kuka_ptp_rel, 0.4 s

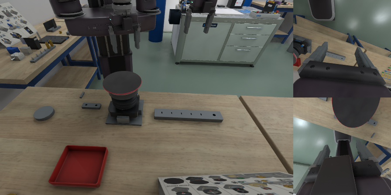R joints -41 15 20 119 0 26 32, 296 19 267, 1 1 -100, 16 -99 -1, 86. L joints 38 3 21 126 1 31 -49, 276 355 304, 1 -1 -100, 17 98 -1, 87. Torso joints 880. Base. Camera 851 -71 499, -69 23 -68, 30 95 2

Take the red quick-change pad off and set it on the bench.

R: PTP_REL {A1 7.10, A2 -1.07, A3 1.26, A4 1.48, A5 2.35, A6 -3.19, A7 -22.97}
R: GRIP(81.4)
L: PTP_REL {A1 -10.57, A2 1.27, A3 1.87, A4 0.04, A5 3.19, A6 -2.78, A7 -7.93}
L: GRIP(81.4)
